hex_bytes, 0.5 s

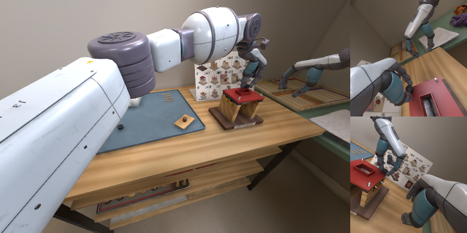R 530 239 501, -6 99 10, -22 -11 97, 45, tips 22 25 153, 29 90 155, 6 91 154. L 363 237 561, 0 100 0, -91 0 -41, 7, tips 14 -39 153, 31 -78 155, 9 -55 88. Camera 405, 0 62 78, 100 0 0

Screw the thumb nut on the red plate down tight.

7FF7FF8008008008009E48008008008008008008008008008017FF800800800800FFF78084881386E7B181D800800800
